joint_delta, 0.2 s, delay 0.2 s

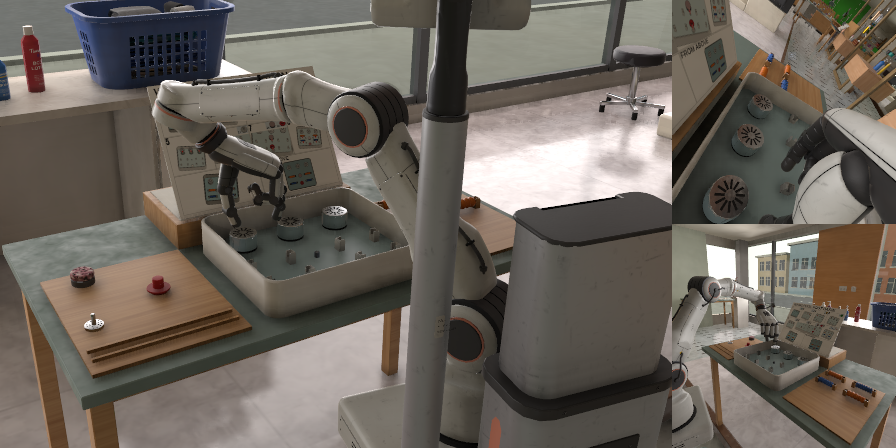R joints -34 31 72 -76 125 81, 601 203 107, 0 -5 -100, 0 -100 5, 41, tips 21 24 176, 21 110 178, 9 62 105, -14 57 94, -30 56 84. Torso joints 347. Base. Camera -795 582 754, 84 -34 -42, -36 -93 2

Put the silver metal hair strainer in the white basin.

R402489516515458496483t500513500i500487500m499500500r500500500l500499500
